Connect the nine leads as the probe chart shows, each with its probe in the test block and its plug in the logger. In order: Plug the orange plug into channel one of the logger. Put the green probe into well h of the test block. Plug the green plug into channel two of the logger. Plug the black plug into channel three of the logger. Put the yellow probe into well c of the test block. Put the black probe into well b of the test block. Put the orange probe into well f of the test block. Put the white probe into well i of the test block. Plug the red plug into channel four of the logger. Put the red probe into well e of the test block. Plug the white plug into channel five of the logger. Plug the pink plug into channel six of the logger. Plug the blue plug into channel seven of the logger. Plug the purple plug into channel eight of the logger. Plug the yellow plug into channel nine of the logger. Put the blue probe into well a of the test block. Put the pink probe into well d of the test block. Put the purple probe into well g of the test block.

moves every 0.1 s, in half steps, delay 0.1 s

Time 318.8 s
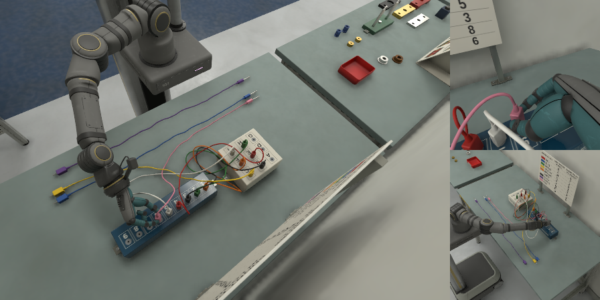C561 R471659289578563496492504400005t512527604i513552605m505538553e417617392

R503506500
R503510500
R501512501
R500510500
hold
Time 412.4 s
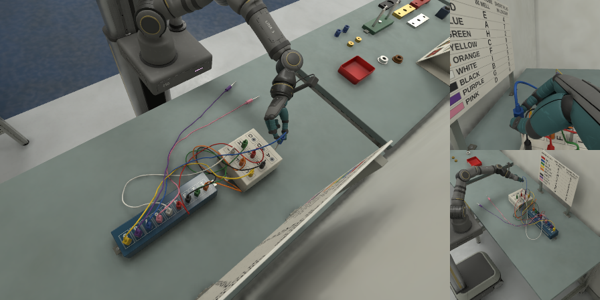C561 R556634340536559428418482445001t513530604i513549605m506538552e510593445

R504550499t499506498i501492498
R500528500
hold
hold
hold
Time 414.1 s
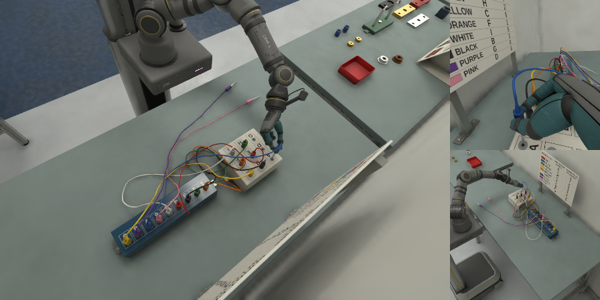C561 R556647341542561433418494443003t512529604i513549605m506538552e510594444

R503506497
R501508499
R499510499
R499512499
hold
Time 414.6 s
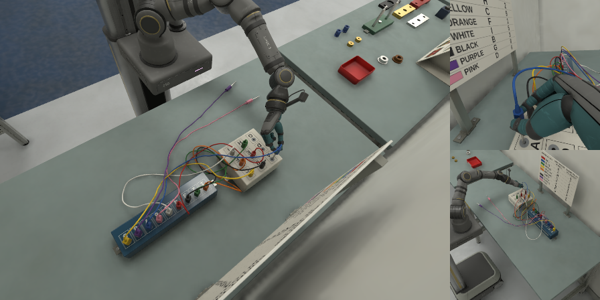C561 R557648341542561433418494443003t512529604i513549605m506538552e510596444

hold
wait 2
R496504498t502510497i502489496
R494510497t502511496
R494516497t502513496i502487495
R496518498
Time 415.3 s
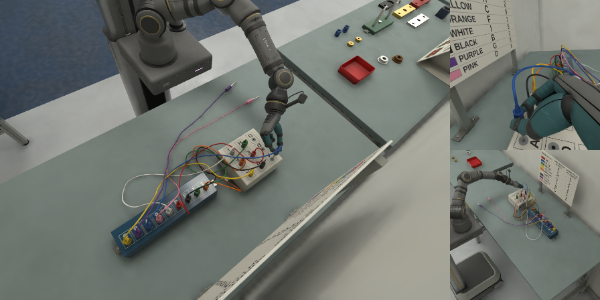C561 R557650340542561433418494443002t512529604i513549605m506538552e511597444

R497520500
R497522500
R497524500
R499524499t501515495i503485494e507520504
R499518499t500517494i503482493
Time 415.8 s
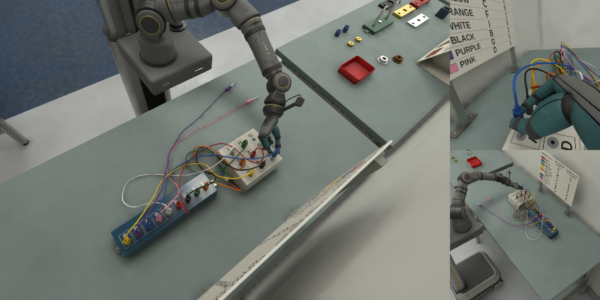C561 R556654340542561433418494443002t514529604i513549605m506538552e512599444

Rt500520492i504480491
Rt500522491i504478489
Rt500525489i505476488
Rt501526488i505475487
hold
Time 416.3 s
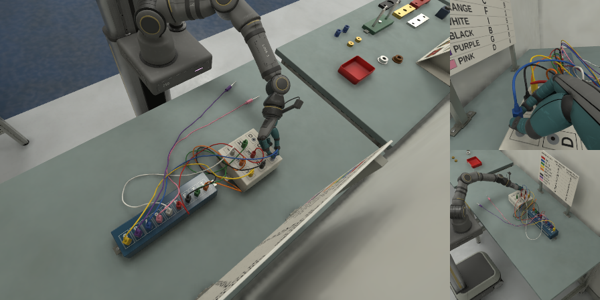C561 R556655340542561432418494443001t514529604i513548605m506538552e512600445

R499508499t502529485i506472484
R500512497t502530485i506471483
R502518496t501530485e506518500
R502522496
R502522496
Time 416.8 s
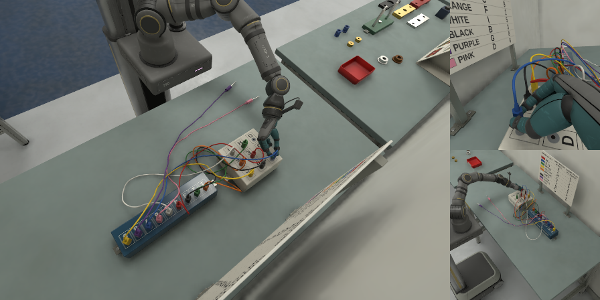C561 R556657340542561432418494443001t514530604i514548605m506538552e513602445

R501522499
R500518500
hold
hold
hold
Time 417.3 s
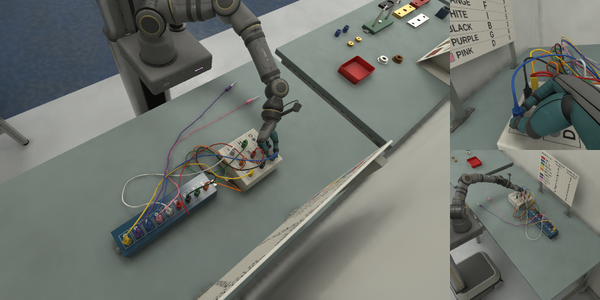C561 R556659340542560432418493443001t514530604i514548605m506538552e513604445

R500504497
R500500497t500523490i504477489
Rt500508497i501492497
R500500497t500499500i500501500
Rt500499500
Rt500499500i500501500
Rt500498500i500502500
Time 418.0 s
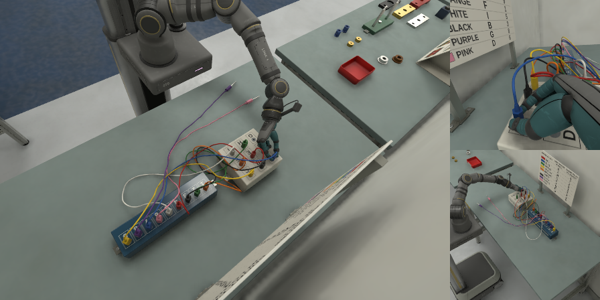C561 R556659340542561433418494443005t514527604i513551605m506538552e513603445

Rt500495500i499505500m500500501
Rt499494500i499507500m500497503
Ri499505500m500497505
Rt500498500i500502500m500499504
R499498501m500500505
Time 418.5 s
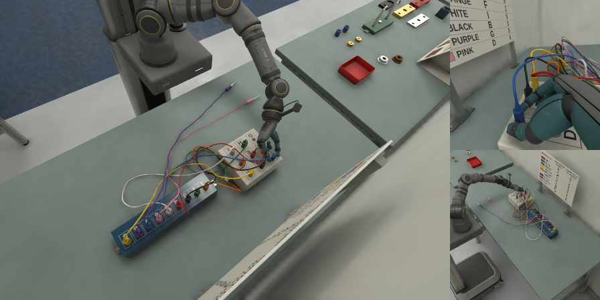C561 R556659340542561433418494443012t513521604i512557605m506536557e513603445

R496490507m499502504
R492482512
R485468522m500500502e495482535
R481460529m500500502
R478452535
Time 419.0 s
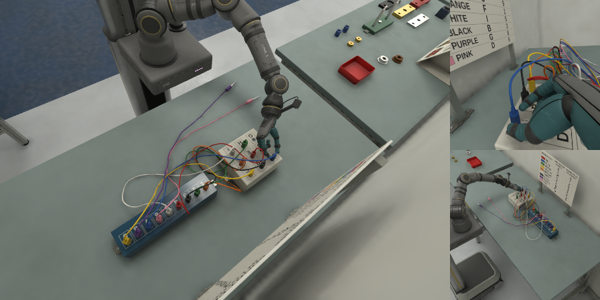C561 R555655343542561433418494443013t513521604i513557605m505537561e512601449

R478450535m500500501
R479456530
R485466525
R490478515
hold
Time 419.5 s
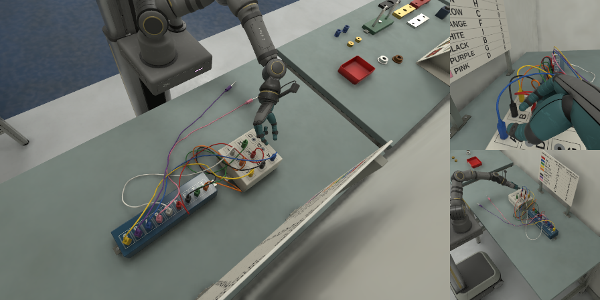C561 R551647349542561433418494443013t513521604i513557605m505537562e509594456

hold
hold
hold
R495496513506506500500
R492490527511512503500t500501500
R490484548520520504500
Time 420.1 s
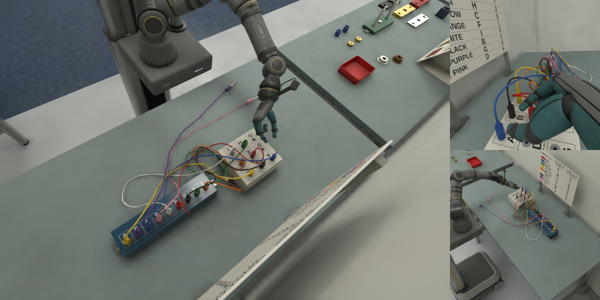C561 R551646351540563433417494445013t513521604i513557605m505537562e508592457

R487478559525526507500
R485476566528532507500
R485476566531534507500i500499500
R486480565532536508500
R486484562534534507500t500501500i500498500
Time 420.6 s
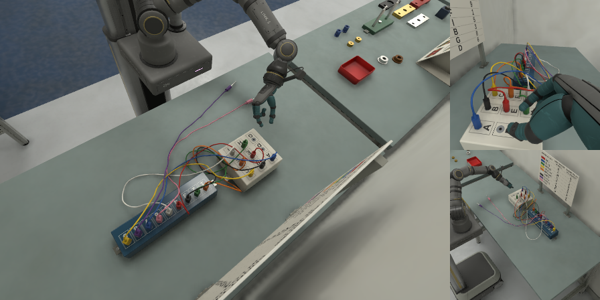C561 R548642364524576439407499463012t513522604i513557605m505537562e505586455

R487490559534534507500i500499500
R488492558534534507500
R490494556535534505500
R491496555535532503500
R491500552535532500500
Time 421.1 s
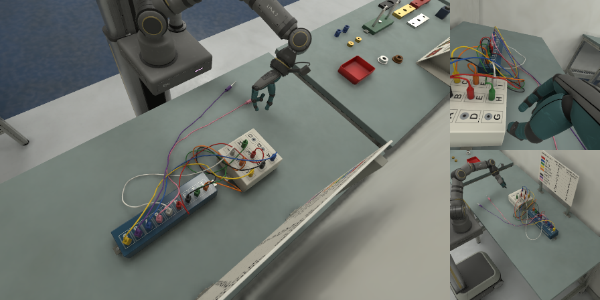C561 R545641377508589455401502485011t513523604i513556606m505537562e505586450

R490504548535530497500
R490508545537530496500
R490512542537530493500
R493518539537530493500
R494522538537530493500
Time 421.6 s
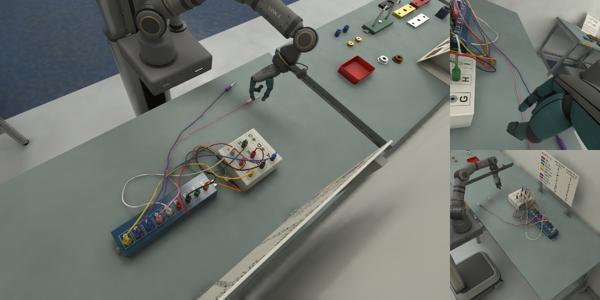C561 R543643387504597477400506507011t513523604i513556606m505537562e505586444

R496522539537530493500
R496520539537530493500
R494520538537530493500
R496522537537530496500
R496526534537530496500
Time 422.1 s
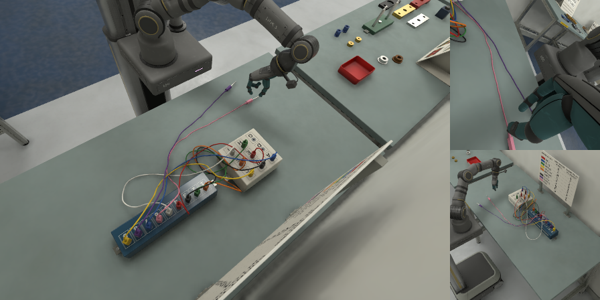C561 R543648396506600501405506530011t513523604i513556606m505537562e505587438

R495528532537528493500
R493528528536528491500
R492526527536528489500
R492524524533530486500
R491524522532530481500
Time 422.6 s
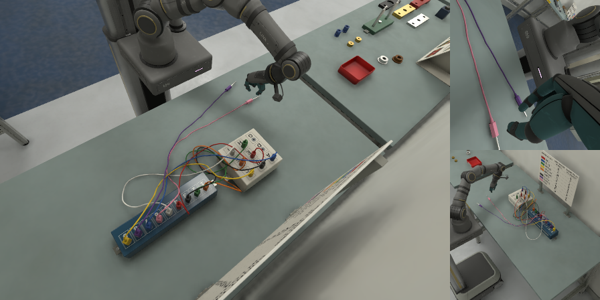C561 R542653403515596524413501549011t513523604i513556606m505537562e504588433

R489526521529530478500
R489526521528530477500
R489530521526530475500
R491532519526530475500
R492538515526530475500
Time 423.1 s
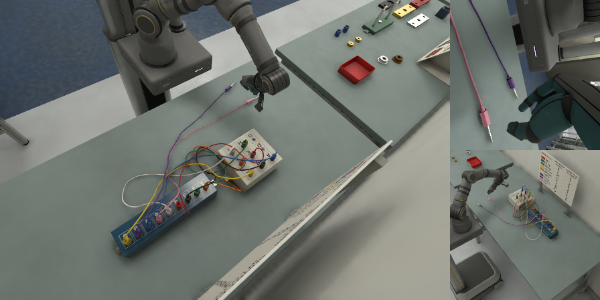C561 R541659408536586536426503567011t513523604i513556606m505537562e500584430

R494542511528530477500
R497550508528530477500e501514475
R500558508523528478500
R501562507518520484500
R503562506
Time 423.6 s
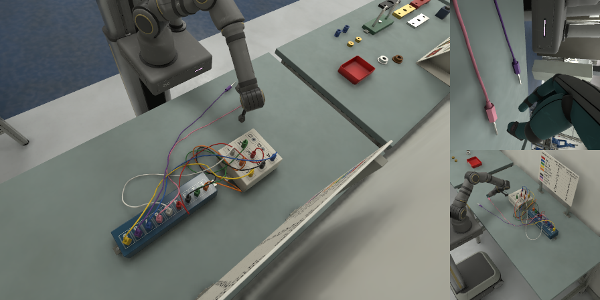C561 R542669411556572541440500580011t513523604i513556606m505537562e500586425

R501544504
R501524501
hold
hold
hold
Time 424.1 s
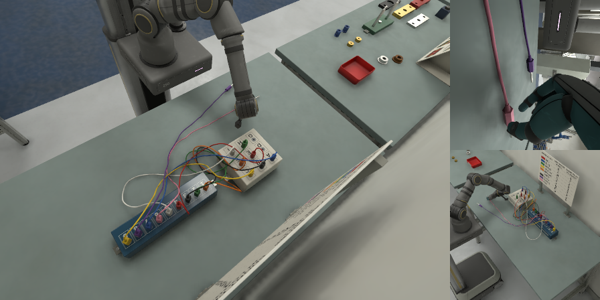C561 R542675411557570542442499581011t513523604i513556606m505537562e502590423

R500504503
R503510506
R503520509
R501526507
hold
R499512501
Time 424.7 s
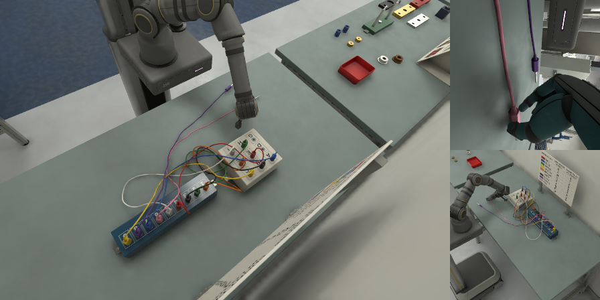C561 R542678413557570542442499581010t513523604i513556606m505537562e503591423

hold
hold
R502502496t501502500i500497500
R503502494t501504499i501496499
Rt502511497i502488497m500500498
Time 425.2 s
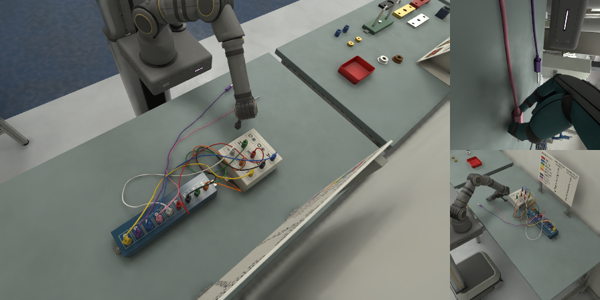C561 R543679413558570542442499581009t512524604i512555605m505537562e503592423

Rt502517495i503482494m500500497
Rt502516495i503483494
Rm500500497
Rt502515495i503485494
Ri503484494m500500497
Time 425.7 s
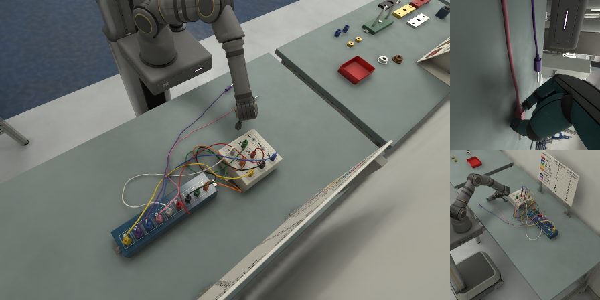C561 R543679412557570542442499581001t513529603i513550604m505537558e503592423

hold
hold
Rt502516494m500500498
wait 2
R500496497i502483493m500501498
R500486497
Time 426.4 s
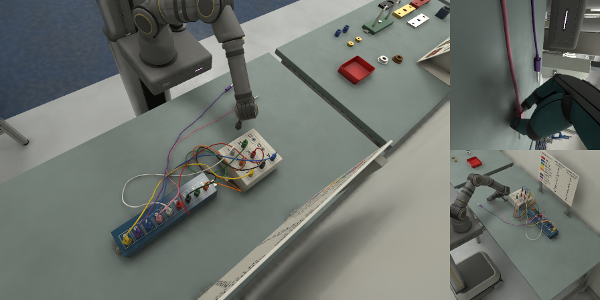C561 R543679412557570542442499581001t513529604i513550605m506537554e503592423

R499472496t502513495i503486495
R497460494t501508498i501492498
R493454493t500506498i501494498
R490450490499498501500
R484440485496494504500
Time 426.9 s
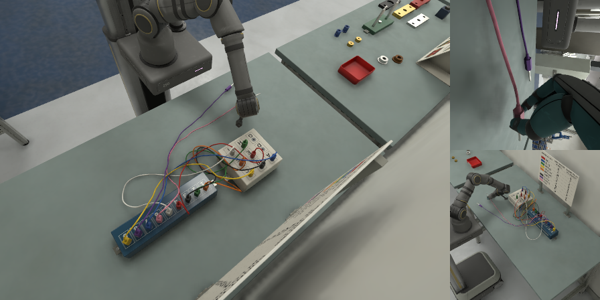C561 R542671411557571542442500581003t513529604i513550605m506538553e501588424

R479430481491490508500
R478426477485484514500
R478430474480478519500
R480438472477474522500t501509497i502491497
R478446471477472522500t501511497i502490497
